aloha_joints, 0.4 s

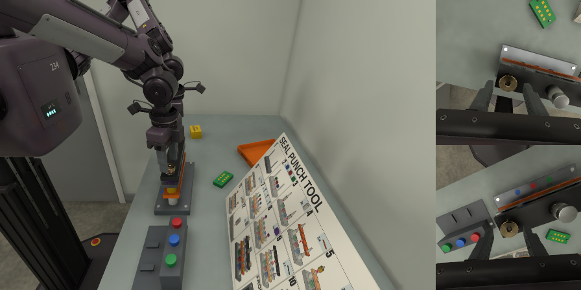R joints 135 21 -129 111 -56 32 12, 442 -91 1036, 0 0 -100, 29 96 0, 50. L joints 135 21 -128 112 -58 32 5, 441 94 1037, 0 1 -100, 17 -98 -1, 50. Torso joints 738. Base. Camera 551 -583 1401, 4 85 -53, 100 -3 3
[2.358, 0.374, -2.238, 1.947, -1.006, 0.556, 0.087, 0.45, 2.360, 0.358, -2.247, 1.939, -0.986, 0.561, 0.213, 0.45, 0.738, 0.000, 0.000, 0.000]

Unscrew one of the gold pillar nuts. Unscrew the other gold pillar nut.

[2.310, 0.374, -2.250, 1.954, -0.985, 0.498, 0.096, 0.09, 2.317, 0.350, -2.264, 1.943, -0.961, 0.512, 0.225, 0.09, 0.738, 0.000, 0.000, 0.000]
